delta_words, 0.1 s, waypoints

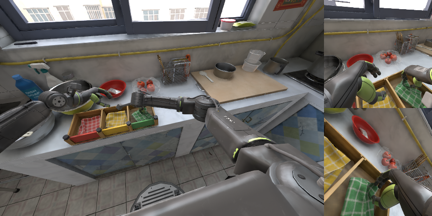R -124 535 474, 14 99 9, -27 -5 96, 27, tips 15 26 124, 24 67 125, 7 68 125, -10 40 66, -21 39 60. L -296 420 429, 59 79 16, 15 9 -99, 47, tips 15 -16 125, 24 -78 125, 7 -78 126, -10 -40 66, -22 -39 59. Base. Head -15 48. Camera 604, 0 74 67, 100 0 0

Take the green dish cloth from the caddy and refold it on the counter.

R left 1 down 1 away 3 tipaway 1 close 1t500500500i501500500m500500500r500500500l500500500 L left 1 close 1t500500500i500500500m500500500r500500500l500500499 B500499500 E495498
